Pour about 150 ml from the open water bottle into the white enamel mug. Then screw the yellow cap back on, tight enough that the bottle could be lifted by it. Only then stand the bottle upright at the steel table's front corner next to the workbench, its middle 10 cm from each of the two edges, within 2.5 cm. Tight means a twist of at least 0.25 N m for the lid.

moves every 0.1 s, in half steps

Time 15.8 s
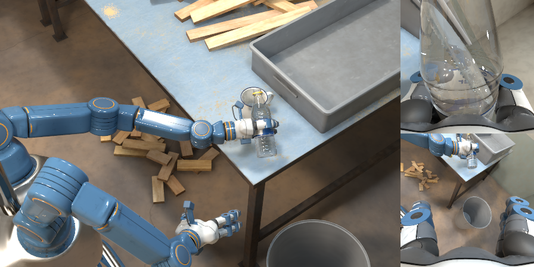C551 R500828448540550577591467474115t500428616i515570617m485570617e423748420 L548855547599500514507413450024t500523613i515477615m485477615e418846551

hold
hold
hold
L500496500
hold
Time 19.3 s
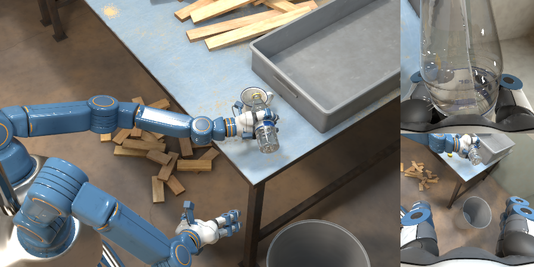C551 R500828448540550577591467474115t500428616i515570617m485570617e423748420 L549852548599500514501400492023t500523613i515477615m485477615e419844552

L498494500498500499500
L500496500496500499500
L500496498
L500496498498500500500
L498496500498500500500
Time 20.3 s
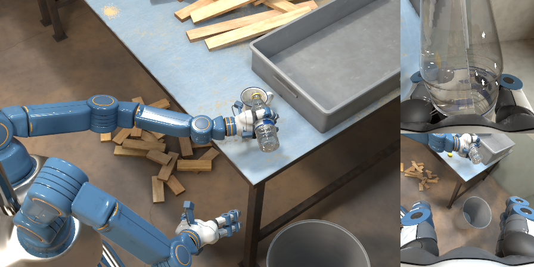C551 R500828448540550577591467474115t500428616i515570617m485570617e423748420 L548851548599500514501400496023t500523613i515477615m485477615e418844552

hold
hold
L500498500
hold
hold
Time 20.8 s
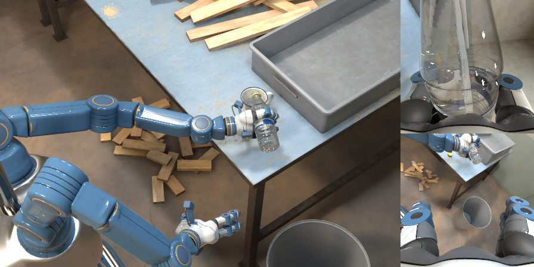C551 R500828448540550577591467474115t500428616i515570617m485570617e423748420 L548851548599500514501400496023t500523613i515477615m485477615e418844552

hold
hold
hold
hold
hold
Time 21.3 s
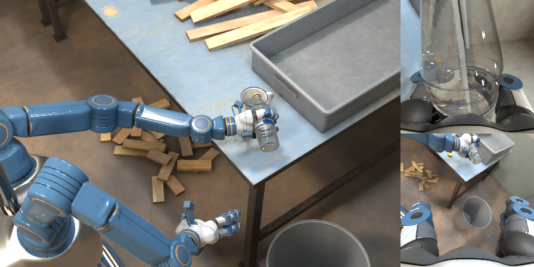C551 R500828448540550577591467474115t500428616i515570617m485570617e423748420 L548851548599500514501400496023t500523613i515477615m485477615e418844552

hold
L500504500508500500500
L500512500517500502500
L500516498524500504500
L498514500528500505500
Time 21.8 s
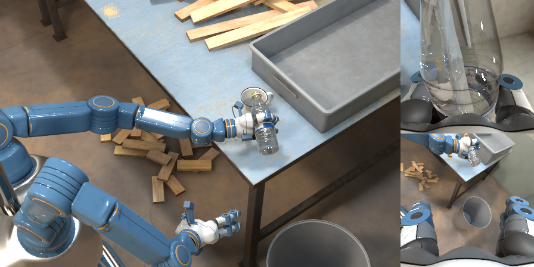C551 R500828448540550577591467474115t500428616i515570617m485570617e423748420 L549854548599500514502401485023t500523613i515477615m485477615e419845551

L498510500532500504500
L500506500534500506500
L500500498534500506500
L500494498534500506500
L501490496532500504500
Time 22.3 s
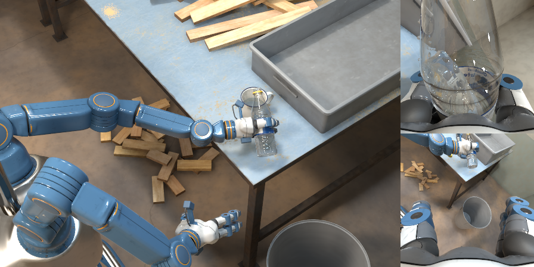C551 R500828448540550577591467474115t500428616i515570617m485570617e423748420 L548855548599500514507412453023t500523613i515477615m485477615e419842552

L501484494528500505500
L500484492526500506500
L500482492528500503500
L501482489528500503500
L501480489528500505500
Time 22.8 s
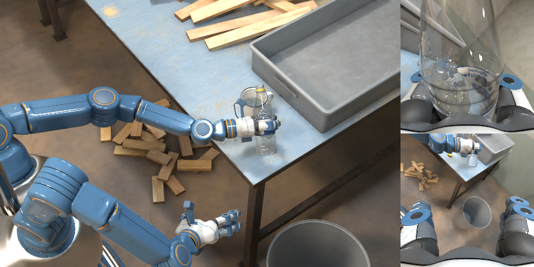C551 R500828448540550577591467474115t500428616i515570617m485570617e423748420 L549850545599500514510430429023t500523613i515477615m485477615e420837552

L501482489528500505500
L500484492526500504500
L499490494515500502500
L500494498
hold
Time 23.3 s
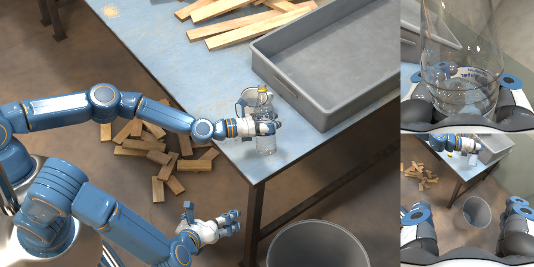C551 R500828448540550577591467474115t500428616i515570617m485570617e423748420 L549848544599500514511443419023t500523613i515477615m485477615e421833552

hold
hold
hold
hold
hold
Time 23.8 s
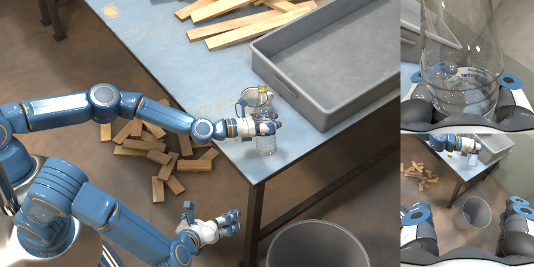C551 R500828448540550577591467474115t500428616i515570617m485570617e423748420 L549848544599500514511442419023t500523613i515477615m485477615e421833552

hold
hold
hold
hold
hold
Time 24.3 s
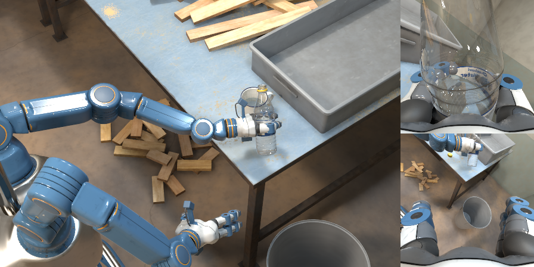C551 R500828448540550577591467474115t500428616i515570617m485570617e423748420 L549848544599500514511442419023t500523613i515477615m485477615e421833552

hold
hold
hold
R500502510496498499500t500501500i500497500m500497500 L488498503504500501500
R502506526491496498500t500508500i500492500m500492500 L472498505509498502500
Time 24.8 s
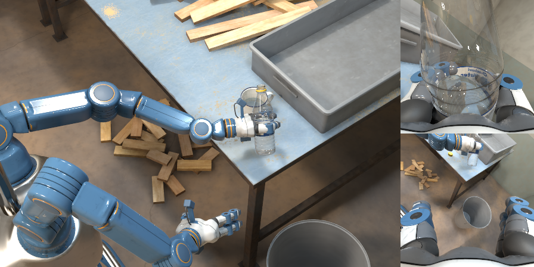C551 R500829450540552576591466476115t500429616i515569618m485569618e423748421 L547848544599500514512444418023t500523613i515477615m485477615e420832554

R504512550484492496500t500512500i500488500m500488500 L449498509515498502500
R507518570478488495500t500511499i500489499m500489499 L427498512522496505500
R510520584472488495500t500510499i500490499m500490499 L409500516526496506500
R512522590469486493500t500511500i500489500m500489500 L403500516529496507500
R510524592469486493500t500512500i500488499m500488499 L401500516531496507500
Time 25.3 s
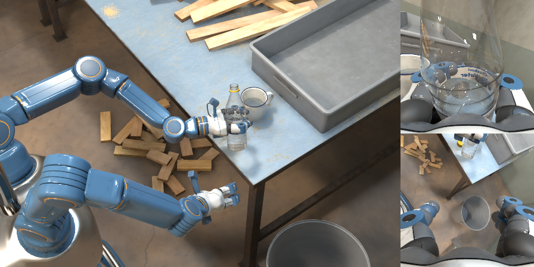C551 R503835472534567566591458496085t500445616i515553617m485553617e426748424 L525848548598501518517465408023t500523613i515477615m485477615e409824573

R512524590469486493500t500512498i500488497m500488497 L403500516530496505500
R512522590469486493500t500511496i500488495m500488495 L403500516530496505500
R512522592471486493500t500512493i500488493m500488493 L401500516530494505500
R512522592471486493500t500505498i500498500m500498500 L403502518528494505500
R512524592469486493500t500507498i500495499m500495499 L406506521524496506500
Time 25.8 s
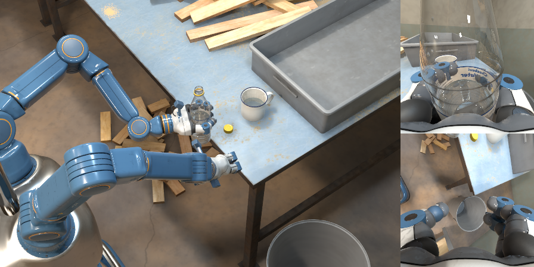C551 R507842497530581550587455521057t500460611i515539613m485539613e437751433 L497849553598500522522493403023t500523613i515477615m485477615e395814586

R510524592469486493500t500502497i500496497m500496497 L411514530517498504500
R510522592469486493500t500502499i500498499m500498499 L417524539511498501500
R510524590469486493500t500507497i500494498m500494498 L420532542e435514539
R512524590469486493500t500502498i500499498m500499498 L422538544e431522538
R511524588472486495500t500504499i500497499m500497499 L430544540e441520529
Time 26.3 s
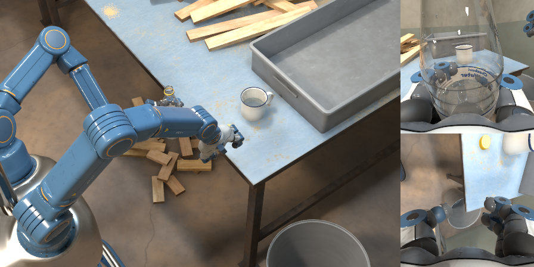C551 R510848523529591529579460546046t500465609i515534610m485534610e444756463 L475858564597500523523500403023t500523613i515477615m485477615e379814596

R510526582475488498500t500499499i500501499m500501499 L442548531
R508530572480490503500 L459554516
R506534566485490508500 L474558504
R507536562488490511500 L487546497
R506536558489492513500 L493530496
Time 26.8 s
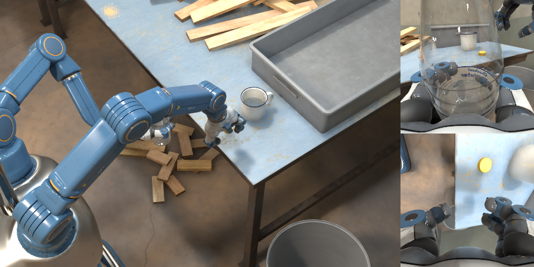C551 R513858543521597515576474559048t500465608i515535610m485535610e450770484 L466872567597500523523500403023t500523613i515477615m485477615e372824599

R506534556489492513500
R506534558491492513500 L498502500
R506534556491492513500
R506532550490492511500
R505522538494494508500
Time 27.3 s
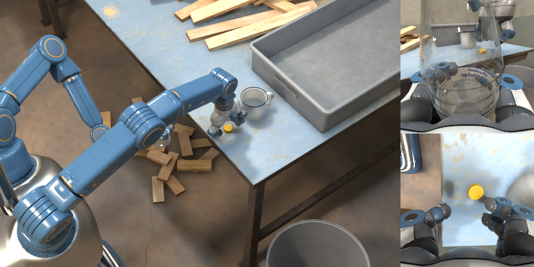C551 R515866557509599507574489566048t500464608i515535610m485535610e456796499 L466873567597500523523500403023t500523613i515477615m485477615e372825599

R503512522497498505500 L500498498
R500502510
hold
R500498500
hold
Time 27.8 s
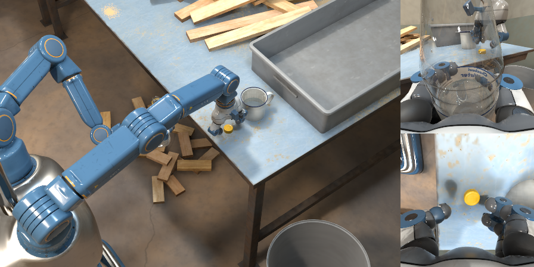C551 R515868560506600506574491567048t500464608i515535610m485535610e456805503 L466873567597500523523500403023t500523613i515477615m485477615e373825599

hold
hold
hold
R498496499
hold
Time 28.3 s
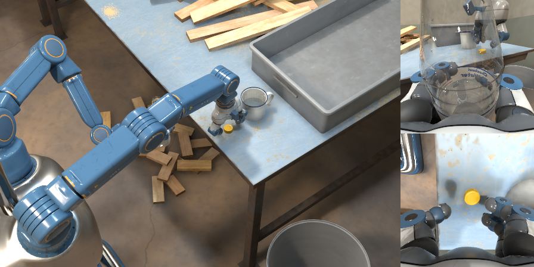C551 R515868560507600506574491567048t500464608i515535610m485535610e456804503 L466873567597500523523500403023t500523613i515477615m485477615e373825599

hold
R500500500
hold
R499502502
R497506505500498500500
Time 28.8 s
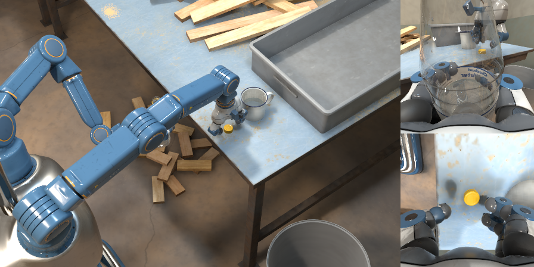C551 R515868560507600506573491567048t500464608i515535610m485535610e456805503 L466873566597500523523500403023t500523613i515477615m485477615e373825599

R496514509
R497522511500498500500
R498524509
R499520504
R500514500
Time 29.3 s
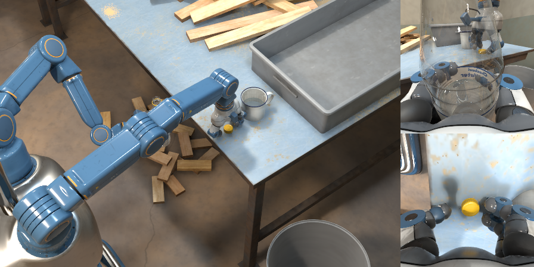C551 R514874562506600506573491568048t500464608i515535610m485535610e456812505 L466873566597500523523500403023t500523613i515477615m485477615e373825599

R500508500
R500504500
hold
Rt500499500
hold
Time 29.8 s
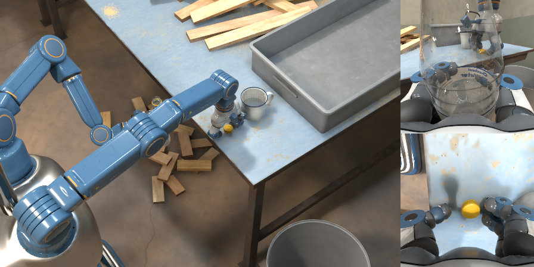C551 R514875562506600506573491568048t500465608i515535610m485535610e456813505 L466873566597500523523500403023t500523613i515477615m485477615e373825599

hold
R500502500
R500506500
hold
hold
